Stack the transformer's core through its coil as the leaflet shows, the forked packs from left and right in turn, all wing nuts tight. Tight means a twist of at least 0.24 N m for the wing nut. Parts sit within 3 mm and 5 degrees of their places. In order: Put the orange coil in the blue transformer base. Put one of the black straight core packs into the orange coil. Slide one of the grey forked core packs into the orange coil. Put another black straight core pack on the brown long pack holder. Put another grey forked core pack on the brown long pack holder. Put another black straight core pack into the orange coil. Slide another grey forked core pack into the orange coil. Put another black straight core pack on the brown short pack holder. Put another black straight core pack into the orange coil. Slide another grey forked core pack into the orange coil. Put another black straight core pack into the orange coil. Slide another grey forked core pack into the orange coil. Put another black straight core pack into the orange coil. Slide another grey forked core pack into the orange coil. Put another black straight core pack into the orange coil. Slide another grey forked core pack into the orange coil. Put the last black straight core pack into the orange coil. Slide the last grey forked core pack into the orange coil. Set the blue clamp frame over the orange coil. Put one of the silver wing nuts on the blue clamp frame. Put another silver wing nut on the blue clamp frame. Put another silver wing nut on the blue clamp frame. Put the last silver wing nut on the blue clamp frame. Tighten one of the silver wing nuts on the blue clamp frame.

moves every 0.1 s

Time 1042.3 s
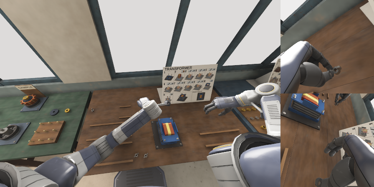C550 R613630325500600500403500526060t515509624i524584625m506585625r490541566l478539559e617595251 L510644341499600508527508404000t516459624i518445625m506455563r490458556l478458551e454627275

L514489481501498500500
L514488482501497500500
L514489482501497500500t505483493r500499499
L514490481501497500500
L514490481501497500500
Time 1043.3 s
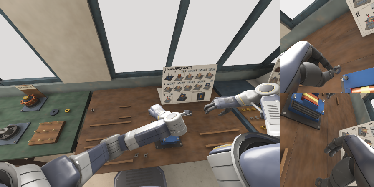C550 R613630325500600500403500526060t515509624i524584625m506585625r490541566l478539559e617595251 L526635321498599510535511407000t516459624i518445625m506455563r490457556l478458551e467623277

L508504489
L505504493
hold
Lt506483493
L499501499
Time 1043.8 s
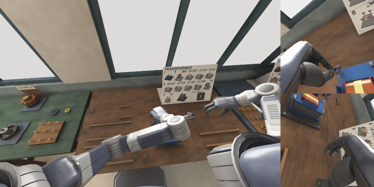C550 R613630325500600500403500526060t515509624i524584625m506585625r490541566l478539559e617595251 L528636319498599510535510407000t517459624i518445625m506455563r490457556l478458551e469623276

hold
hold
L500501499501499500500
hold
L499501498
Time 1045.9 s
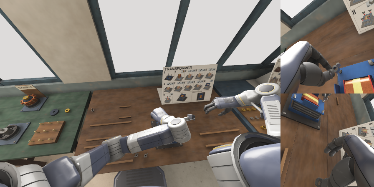C550 R613630325500600500403500526060t515509624i524584625m506585625r490541566l478539559e617595251 L528637318498599512535512407000t517459625i516445625m506455563r490457556l478458551e469624275

hold
L499500499500500499500
L499500499500500498500
L499501499499500498500
L499501499498500497500t501491497
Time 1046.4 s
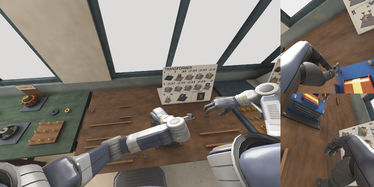C550 R613630325500600500403500526060t515509624i524584625m506585625r490541566l478539559e617595251 L528637318500599511536510407000t517459625i516445625m506455563r490457556l478458551e468624275

L499502499498500497500
L499502499498500498500
L499502499499500498500
hold
L499501498
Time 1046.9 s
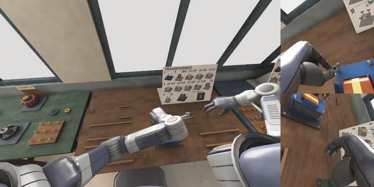C550 R613630325500600500403500526060t515509624i524584625m506585625r490541566l478539559e617595251 L528637318504600508536506407000t517459625i516445625m506455563r490457556l478458551e467625274

L499501498
hold
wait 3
L499501500
hold
L500500501t500491497
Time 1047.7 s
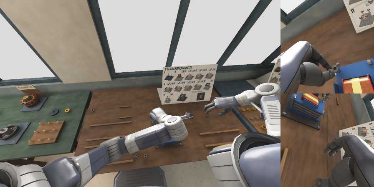C550 R613630325500600500403500526060t515509624i524584625m506585625r490541566l478539559e617595251 L528638318504600508536506407000t517459625i516445625m506455563r490457556l478458551e467625274

L500500500
L499501499
hold
L499502499
hold
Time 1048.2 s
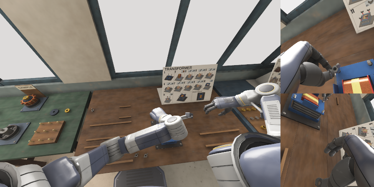C550 R613630325500600500403500526060t515509624i524584625m506585625r490541566l478539559e617595251 L528638319504600508536506407000t516459624i516445625m506455563r490457556l478458551e467625274

L499502499
hold
L499502499
hold
hold
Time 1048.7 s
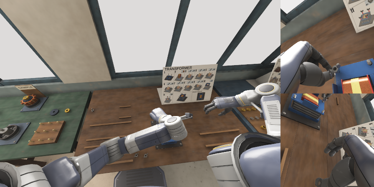C550 R613630325500600500403500526060t515509624i524584625m506585625r490541566l478539559e617595251 L528639319504600508536506407000t516459624i516445625m506455563r490457556l478458551e467625274

hold
hold
L499501499
hold
hold
L499502499
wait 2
L499501499
L499502499t500491497i502511496
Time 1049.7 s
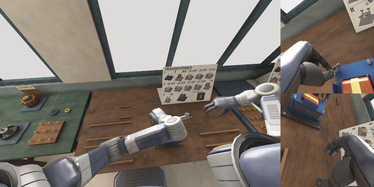C550 R613630325500600500403500526060t515509624i524584625m506585625r490541566l478539559e617595251 L528639319504600508536506407000t516459624i516445625m506455563r490457556l478458551e467625274

hold
hold
L500502499
hold
L499500499
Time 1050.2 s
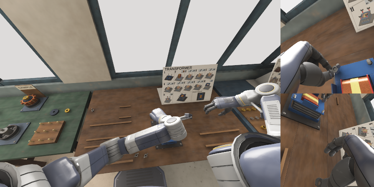C550 R613630325500600500403500526060t515509624i524584625m506585625r490541566l478539559e617595251 L528640319504600508536507407000t515459624i516445625m506455563r490457556l478458551e467625274

L499500498
hold
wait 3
L499501499500508500500
L498501500500517500500
L498500501500520500500
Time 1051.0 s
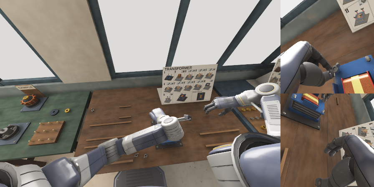C550 R613630324500600500403500526060t515509624i524584625m506585625r490541566l478539559e617595251 L528640319505600508524506403000t516459624i516445625m506455563r490457556l478458551e463627273

L498501502500519500500
L498501503501519500500
L499501503501519500500
L499501503500519499500
L499501502500519499500
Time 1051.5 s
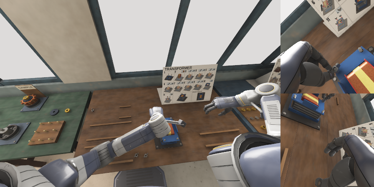C550 R613630325500600500403500526060t515509624i524584625m506585625r490541566l478539559e617596251 L528640320507600506488506401000t516460625i516446625m506455563r490457556l478458551e455630270

L499501502500519500500
L500501502500519500500
L500501502500519499500
L500501502500520499500
L500501502500520500500
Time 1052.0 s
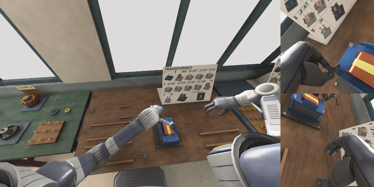C550 R613630325500600500403500526060t515509624i524584625m506585625r490541566l478539559e617595251 L528640322509600502452506412000t516460625i516446625m506455563r490457556l478458551e450631268

L500501502501519500500
L500501502501519500500
L500500502500519500500
L501500502500519500500
L501501502500519499500
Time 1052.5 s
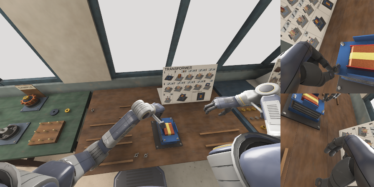C550 R613630325500600500403500526060t515509624i524584625m506585625r490541566l478539559e617595251 L529640323509600500424506435000t516460625i516446625m506455563r490457556l478458551e447630271

L500501502500519499500
L500500502500519500500
L501500502500519500500t499490496i502509496
L501501501500519500500e497490518
L501501501500519500500
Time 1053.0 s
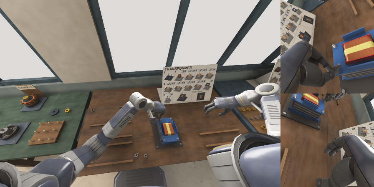C550 R613630325500600500403500526060t515509624i524584625m506585625r490541566l478539559e617595251 L530640324508600496406507467000t516460625i517446625m506455563r490457556l478458551e446626278

L501500501500520500500
L502500500500520500500
L502500500500519500500
L502500500500519500500
L502500500500519500500
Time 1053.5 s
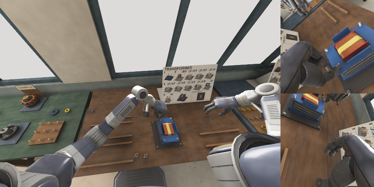C550 R613630325500600500403500526060t515509624i524584625m506585625r490541566l478539559e617595251 L531640324506600493400507503000t516460624i517446625m506455563r490457556l478458551e447621286

L502500500500519500500
L502501500500520500500
L503501499500520500500
L502500499500519500500
L502500499500519500500
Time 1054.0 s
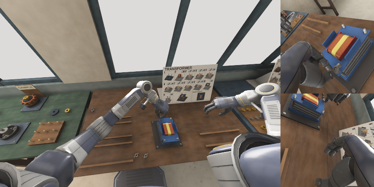C550 R613630325500600500403500526060t515509624i524584625m506585625r490541566l478539559e617596251 L532640324504600491408507539000t517460624i517446625m506455563r490457556l478458551e452613294

L502500499500519500500
L502500498501520501500
L503500498501520501500
L503500498500519500500
L502500497500519500500
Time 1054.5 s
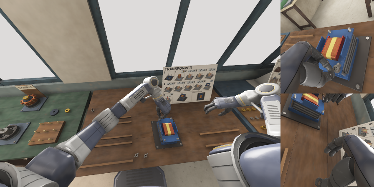C550 R613630324500600500403500526060t515509624i524584625m506585625r490541566l478539559e617595251 L533640324501600490428507569000t517460624i517446625m506455563r490457556l478458551e461604300

L502500497500520500500
L502500497500520501500
L502500497500520501500
L502500497501518500500
L501500497501511500500
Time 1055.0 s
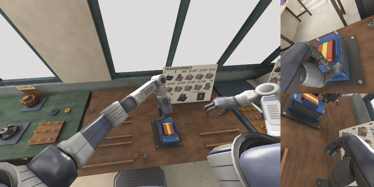C550 R613630324500600500403500526060t515509624i524584625m506585625r490541566l478539559e617595251 L534640323498600491458507590000t517460624i517446625m506455563r490457556l478458551e472594302

hold
L500500498500501501500
hold
hold
Lt497493498i500507498
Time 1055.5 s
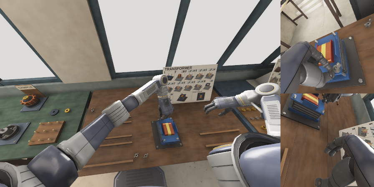C550 R613630324500600500403500526060t515509624i524584625m506585625r490541566l478539559e617596251 L534640322497600491461507592000t517460624i517446625m506455563r490457556l478458551e473593302

Lt499498499i500502499
Lt500501500i500499500
Lt500502500i500498500
Lt500503500i500497500
Lt500504500i500496500
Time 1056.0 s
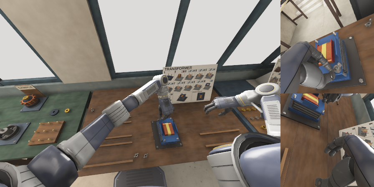C550 R613630324500600500403500526060t515509624i524584625m506585625r490541566l478539559e617596251 L535640322497600491461507592000t517463625i517443625m506455563r490457556l478458551e473593302

Lt499506499i499496500m500500502r500501504l500502504
Lt498505500i499496501m500501507r500501503l500501503
Lm500501505r500502507l501502506
Li499498500r500501504
Lm500501504l500500503
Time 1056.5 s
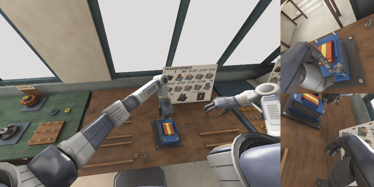C550 R613630324500600500403500526060t515509624i524584625m506585625r490541566l478539559e617596251 L534640322497600491461507592007t515469625i516438625m507456569r490459562l479461557e473593302

Lr500500502l500500502
Lr500500502l500500502
Lm500500502r500500502l501501502
Lm500499502r500500502
L499500499
L499497499
L499492499
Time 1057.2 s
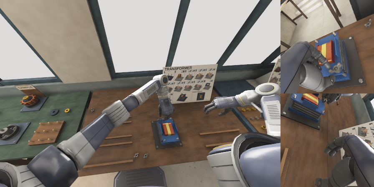C550 R613630324500600500403500526060t515509624i524584625m506585625r490541566l478539559e617596251 L534639322496600491461507592007t515469625i515437625m507457574r490459566l479461559e473593302

L499488498
L498486496
L496488489501499500500
L492492482501497500500
L487497474501496499500e475524495
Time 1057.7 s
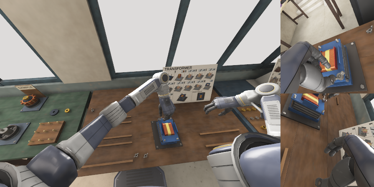C550 R613630324500600500403500526060t515509624i524584625m506585625r490541566l478539559e617596251 L533633318497600492459506591007t515469625i515437625m507457574r490459566l479461559e468597302

L484500469501495499500e469525494
L483500466500494499500e467521494
L484500465500495499500e468516495
L485500465500495499500e474516491
L486500465500495500500e480519486
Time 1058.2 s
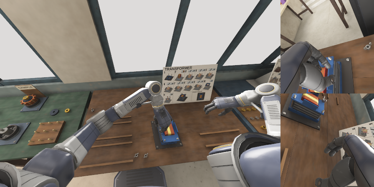C550 R613630324500600500403500526060t515509624i524584625m506585625r490541566l478539559e617595251 L525632301500600494450505587007t515469625i515437625m507457574r490459566l479461559e451609298

L486500467501495500500e481517486
L486502468501495499500e478512489
L487506473500495499500e480511489
L488510479500496500500
L490514484500497500500
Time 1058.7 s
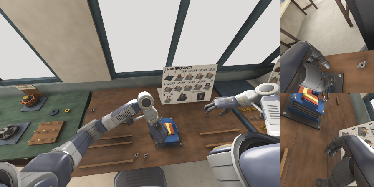C550 R613630325500600500403500526060t515509624i524584625m506585625r490541566l478539559e617595251 L518634286501600496442504582007t515469625i515437625m507457574r490459566l479461559e440617290

L492517487500498499500
L492519489500498499500
L492519489500498500500
L492518489501498500500
L492519490501498500500
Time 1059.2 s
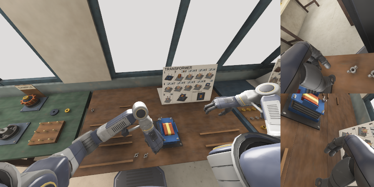C550 R613630325500600500403500526060t515509624i524584625m506585625r490541566l478539559e617595251 L514644280502600496439504579007t515469625i515437625m507457574r490459566l479461559e435625279

L491519490500498500500
L491518490500498500500
L493515492501498500500
L496511494
L498506496
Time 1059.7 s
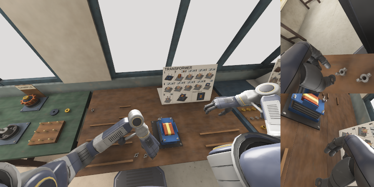C550 R613630325500600500403500526060t515509624i524584625m506585625r490541566l478539559e617595251 L511652276502600497436504577007t515469625i515437625m507457574r490459566l479461559e433630268

L499502498500500500500
hold
hold
L498502499
L498504499
L498506499500500499500
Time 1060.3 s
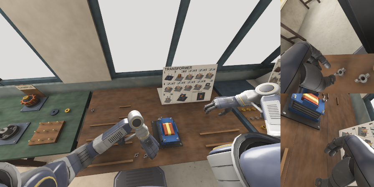C550 R613630325500600500403500526060t515509624i524584625m506585625r490541566l478539559e617595251 L511653275502600497436504577007t515469625i515437625m507457574r490459566l479461559e432630267

L498508499500499499500
L498509499
L498509499
L498508500
L499508500
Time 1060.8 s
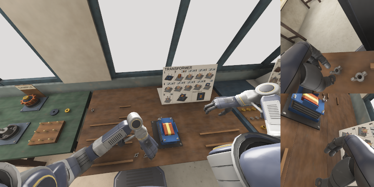C550 R613630325500600500403500526060t515509624i524584625m506585625r490541566l478539559e617595251 L510657276503600497436505576007t515469625i515437625m507457574r490459566l479461559e432631263

L499507499
L499505499
L499503499
hold
hold
Lt500495500i500503500
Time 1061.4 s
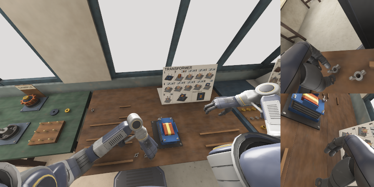C550 R613630325500600500403500526060t515509624i524584625m506585625r490541566l478539559e617595251 L510659276503600497436505576007t515469625i515437625m507457574r490459566l479461559e432632262

Li500504500
Lt500495500
Lt500495500i501504500
Lt500495500i501504500
Lt499495500i500504500
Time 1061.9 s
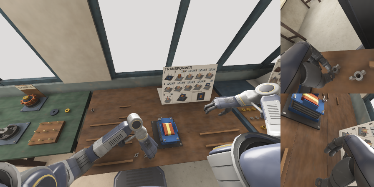C550 R613630325500600500403500526060t515509624i524584625m506585625r490541566l478539559e617595251 L510659276503600497436505576000t515462625i516443625m507457574r490459566l479461559e432632262

Lt499495500i500504500
Lt500497499i500502499
Lt501493498i501506498m500500499r500500499l500500499
Lt502489496i502510496m500500497r500500497l500500497
Ll501500497
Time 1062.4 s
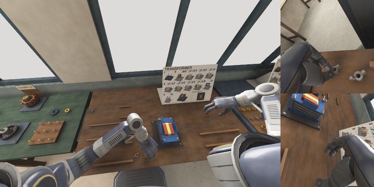C550 R613630325500600500403500526060t515509624i524584625m506585625r490541566l478539559e617595251 L510659276503600497436505576000t515459625i516444625m507457573r490459564l479461558e432632262

Li502511496m500500497r500500497
L499501499m500500497r500500497l501499497
Lm500500497
Lm500500497r500500497l500500498
Lm500500497r500499497l500500498
L499499499
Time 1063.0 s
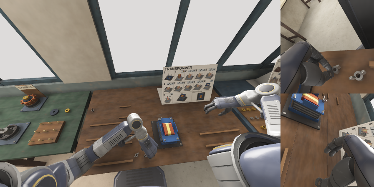C550 R613630325500600500403500526060t515509624i524584625m506585625r490541566l478539559e617595251 L510659276503600497436505576000t515459625i517445625m507456567r490459559l479460553e432632262

L499496499m500500497r500499498l500499498
L499493499500498499500
L500491500500497499500
L501488500500495500500m500499498r500499499l500499499
L503487501500493500500
